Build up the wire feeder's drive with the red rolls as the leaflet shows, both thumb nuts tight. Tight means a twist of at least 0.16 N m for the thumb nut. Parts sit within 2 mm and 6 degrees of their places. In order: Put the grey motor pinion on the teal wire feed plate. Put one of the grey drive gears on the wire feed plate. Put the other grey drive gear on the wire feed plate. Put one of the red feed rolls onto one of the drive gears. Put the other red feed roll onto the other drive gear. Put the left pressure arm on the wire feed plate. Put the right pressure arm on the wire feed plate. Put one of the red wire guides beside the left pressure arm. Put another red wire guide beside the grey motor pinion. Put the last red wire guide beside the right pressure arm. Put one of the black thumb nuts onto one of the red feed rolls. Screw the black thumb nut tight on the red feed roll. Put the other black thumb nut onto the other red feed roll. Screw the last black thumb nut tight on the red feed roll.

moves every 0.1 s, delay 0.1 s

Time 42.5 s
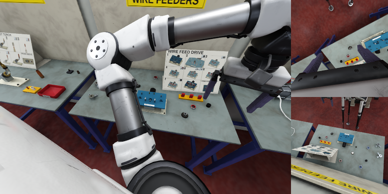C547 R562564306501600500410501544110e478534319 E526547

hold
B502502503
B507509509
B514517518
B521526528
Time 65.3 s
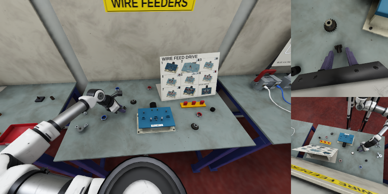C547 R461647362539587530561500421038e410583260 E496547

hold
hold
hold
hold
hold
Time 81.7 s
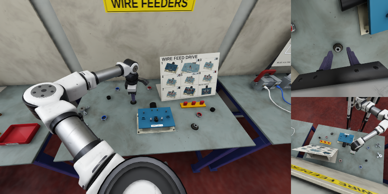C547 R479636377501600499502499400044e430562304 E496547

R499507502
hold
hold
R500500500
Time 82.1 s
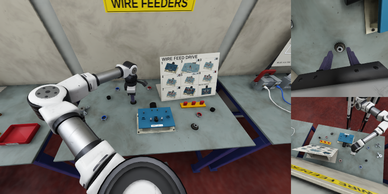C547 R478638378500600500502500400044e430563304 E496547

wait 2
R499505500500499500500
R498510500
R498513500
R499514500500499501500
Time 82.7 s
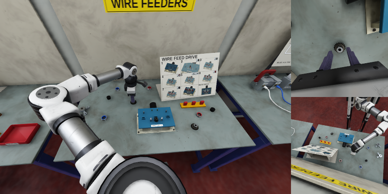C547 R478641378500600500503500400044e430564304 E496547

R500512499
R500508500
R499504500
R499502500
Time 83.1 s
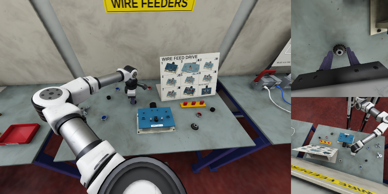C547 R478645378500600500504500400044e430566305 E496547

R500501500
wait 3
R500500500500500500460
R500500500500500500460
R500500500500500500460
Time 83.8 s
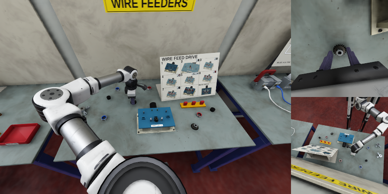C547 R478645378500600500504500400044e430566305 E496547

hold
R500500500500500500463
hold
hold
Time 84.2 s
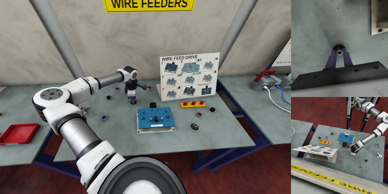C547 R478645378500600500504500400021e430566305 E496547

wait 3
R500493500
R501485499
R508474493500501500500
R518469485500502500500
R532470474500503500500
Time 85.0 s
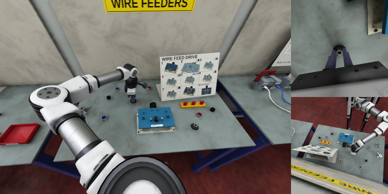C547 R480638376500600500503500400021e430561304 E496547

R542474465500504499500
R544477457500504499500
R539477452499504500500
R531478446499504500500
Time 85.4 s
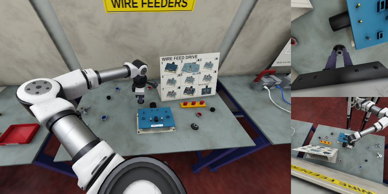C547 R496627362500600501498501400021e431553301 E496547

R524478444499504500500
R516481447499503499500
R511486454499503499500e490499485
R507494466e489514492
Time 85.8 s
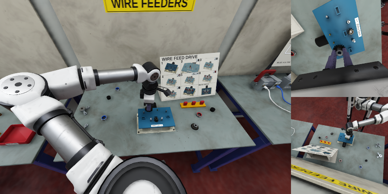C547 R505619340500600501493501400021e428548295 E496547

R505501477e493515498
R503505488500500500500
R502505495
R501503498
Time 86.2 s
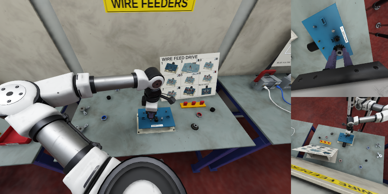C547 R507620332500600501491501400021e426552294 E496547

hold
hold
R500500500
hold
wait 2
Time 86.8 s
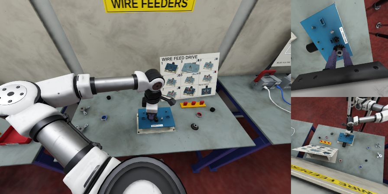C547 R507620332500600501491501400021e426552294 E496547

R500500500
R499501501500501500500
R499502501
R500504500
R501505500
R500505500
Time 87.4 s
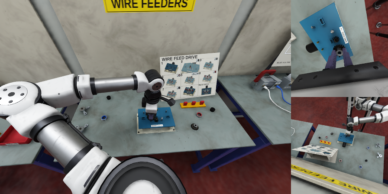C547 R507622332500600501491501400021e426553295 E496547

R500505500
R500506500
R500506500
R500505500
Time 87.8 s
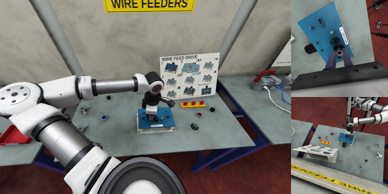C547 R507624332500600501491501400021e426554295 E496547

R500505500
R500506500
R500506500
R500505500
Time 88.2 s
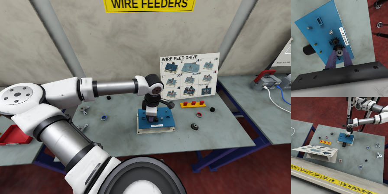C547 R507626332500600501491501400021e426555295 E496547

R500505500
R500505500
R500506500
R500506500
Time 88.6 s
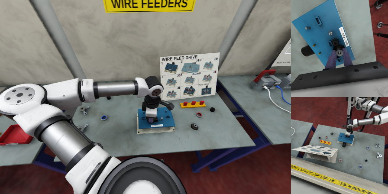C547 R507629332500600501491501400021e426556296 E496547

R500504500
hold
hold
R500500500
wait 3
R500500500500500500523
hold
hold
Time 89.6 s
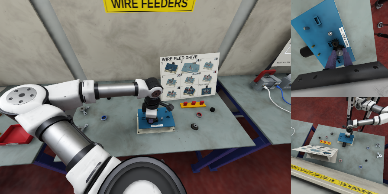C547 R507630332500600501491501400021e426556296 E496547

hold
hold
hold
R500498500
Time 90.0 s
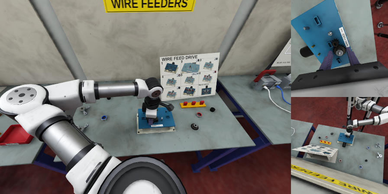C547 R507630332500600501491501400044e426556296 E496547

R500492500
R503483500500502500500
R510474500499507500500
R523475500499515500500
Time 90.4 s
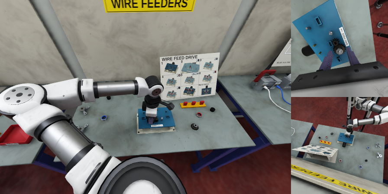C547 R508625332500600501489501401044e427553296 E496547

R542489500500524500500
R556505499500531500500
R562513498500533500500
R562514498500533500500
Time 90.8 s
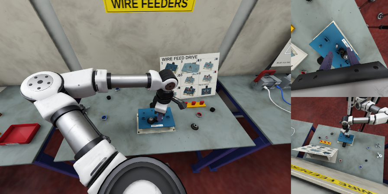C547 R526622332500600500454500411044e442554314 E496547

R561513498500533500500
R562513499500534499500
R562514499500534499500
R558515498500532499500
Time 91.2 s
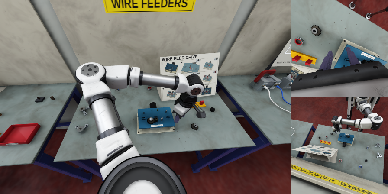C547 R552628331500600499418500442044e466559330 E496547

R550515498501528500500
R539515499501522500500
R525515500500514499500
R513514501500507499500
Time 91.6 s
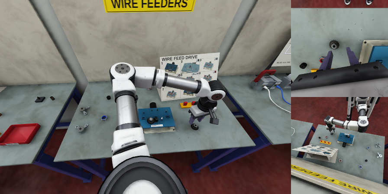C547 R571634330499600500403499475044e483564336 E496547

R506511501
R503506500
R500503500
hold
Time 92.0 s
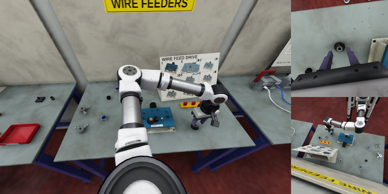C547 R573638331500600500402500479044e485566336 E496547

hold
hold
hold
R500505500
R500510501500501500500
